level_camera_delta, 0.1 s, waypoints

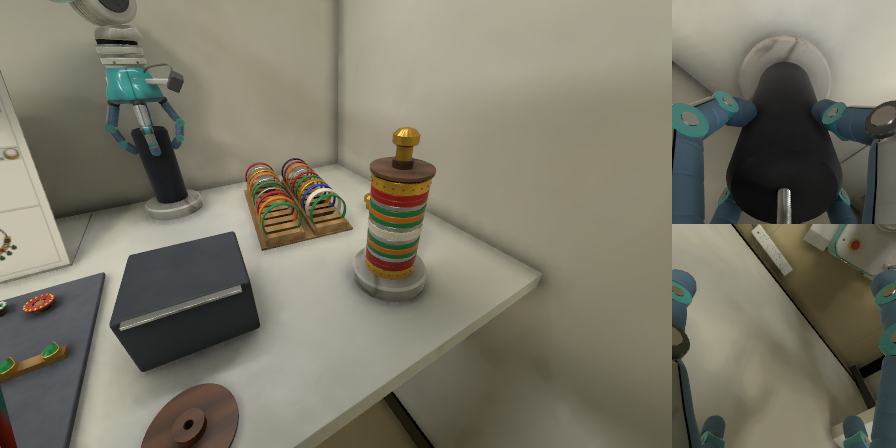R 373 91 -31, 0 100 0, -62 0 78, 126, tips 0 -73 123, 72 0 123, 0 72 123, -72 0 123. L -340 130 497, 0 100 0, 52 0 -85, 51, tips 0 32 122, 31 0 122, 0 -33 122, -33 0 122. Base. Head 34 31. Camera 1065, 0 52 85, 100 0 0

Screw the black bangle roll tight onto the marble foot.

R500500501500500500500 L500506500500592500485t500484494i477500491m500524491r526500490 B500500501 E499500
